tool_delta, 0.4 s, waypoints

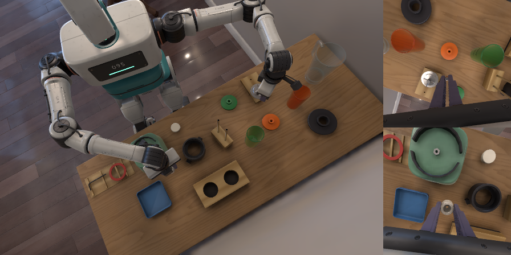R -199 959 132, 0 100 0, 83 0 56, 35. L 201 902 416, 0 100 0, -53 0 -85, 8. Base. Camera 1067, -11 95 31, 99 11 0

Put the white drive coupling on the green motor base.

R555480449500501491490 L500500500500500500497 B500500500
